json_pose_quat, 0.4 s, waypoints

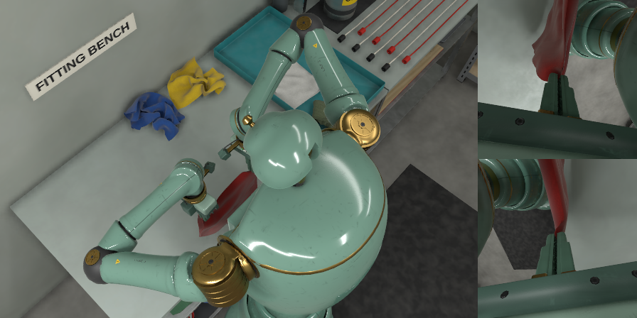R 301 -117 1017, -17 3 -99, 99 2 -17, 2. L 300 91 1015, -17 -4 -98, -99 -1 17, 3. Base. Camera -143 450 2330, 33 -37 -87, -74 -67 1
{"right": {"position": [0.301, -0.117, 1.017], "rotation": [0.070, -0.699, -0.710, 0.051], "gripper": 0.002}, "left": {"position": [0.300, 0.091, 1.015], "rotation": [0.076, 0.710, -0.698, -0.046], "gripper": 0.003}, "base": [0.000, 0.000, 0.000]}

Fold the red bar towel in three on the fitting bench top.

{"right": {"position": [0.234, -0.116, 0.988], "rotation": [0.112, -0.708, -0.691, 0.089], "gripper": 0.005}, "left": {"position": [0.237, 0.093, 0.990], "rotation": [0.114, 0.693, -0.707, -0.090], "gripper": 0.005}}
